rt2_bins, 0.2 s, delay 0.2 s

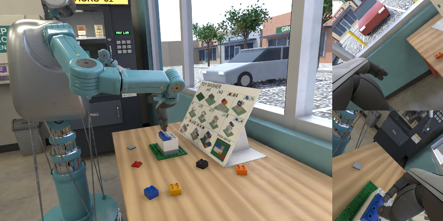R 378 -429 116, 0 0 -100, 16 99 0, 2, tips 15 34 123, 16 59 124, 7 44 68. L 396 104 243, 0 0 -100, -100 0 0, 96, tips 15 12 123, 21 -106 124, 4 -106 125. Base. Camera 24 -1159 385, 44 87 -24, 88 -47 -7

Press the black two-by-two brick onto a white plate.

0 128 127 129 128 128 128 233 128 128 128 128 128 128 127 128 128 128 128 128 128 128 128 0 128 128 128 128 128 128 128 128 128 128 128 128
